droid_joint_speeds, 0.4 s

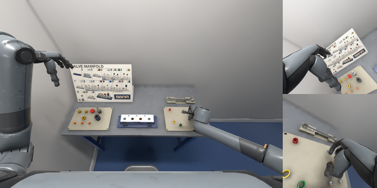R joints 5 65 -51 105 4 -52 92, 482 -354 55, -1 0 -100, 90 -43 -1, 15, tips 18 24 107, 26 69 109, 6 44 75, -13 40 66. L joints 16 43 15 132 46 -109 22, 491 355 437, 0 0 -100, -100 0 0, 96, tips 17 13 122, 29 -106 123, 6 -107 125, -18 -107 121. Torso joints 868. Base. Head 0 52. Camera 125 0 752, 62 0 -78, 0 -100 0

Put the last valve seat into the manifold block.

[-0.03, -0.01, 0.04, -0.27, 0.01, 0.21, 0.06, 0.84, 0.000, 0.000, 0.000, 0.000, 0.000, 0.000, 0.000, 0.000, 0.000, 0.000, 0.000, 0.000, 0.00, 0.00, 0.01, 0.00, 0.00, 0.00, 0.00, 0.00, 0.000, 0.000, 0.000, 0.000, 0.000, 0.000, 0.000, 0.000, 0.000, 0.000, 0.000, 0.000, -0.002, 0.000, 0.000, 0.000, 0.00, 0.00]
